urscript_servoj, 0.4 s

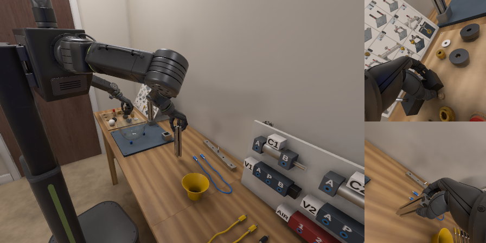R joints 86 75 -124 132 21 -69 106, 401 -316 179, 0 0 -100, 90 -43 0, 25, tips 13 19 105, 21 56 105, 5 56 105, -8 36 47, -18 35 43. L joints 41 51 -68 54 118 -36 -71, 526 380 31, 0 0 -100, -73 68 0, 47, tips 13 -9 105, 20 -71 106, 5 -68 106, -8 -34 55, -18 -33 50. Torso joints 851. Base. Camera -139 -853 590, 65 62 -44, 69 -72 2
servoj([1.4943, 1.3142, -2.1603, 2.2998, 0.3701, -1.2011, 1.8509]) # right
rq_move(177) # right
set_thumb([0.013, 0.019, 0.105]) # right
set_index([0.021, 0.056, 0.105]) # right
set_middle([0.005, 0.056, 0.105]) # right
set_ring([-0.008, 0.036, 0.047]) # right
set_little([-0.018, 0.035, 0.043]) # right
servoj([0.7113, 0.8942, -1.1936, 0.9502, 2.0587, -0.6360, -1.2454]) # left
rq_move(105) # left
set_thumb([0.013, -0.009, 0.105]) # left
set_index([0.020, -0.071, 0.106]) # left
set_middle([0.005, -0.068, 0.106]) # left
set_ring([-0.008, -0.034, 0.055]) # left
set_little([-0.018, -0.033, 0.050]) # left
set_torso([0.851])
set_base([0.000, 0.000, 0.0000])

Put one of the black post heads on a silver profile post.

servoj([1.4852, 0.9373, -2.0143, 2.2131, 0.5370, -1.3394, 1.8870]) # right
rq_move(224) # right
set_thumb([0.016, 0.043, 0.097]) # right
set_index([0.018, 0.044, 0.101]) # right
set_middle([0.004, 0.046, 0.101]) # right
servoj([0.7077, 0.8998, -1.1928, 0.9588, 2.0595, -0.6332, -1.2443]) # left
rq_move(134) # left
set_thumb([0.012, -0.011, 0.105]) # left
set_index([0.020, -0.063, 0.106]) # left
set_middle([0.005, -0.063, 0.106]) # left
set_little([-0.017, -0.033, 0.050]) # left
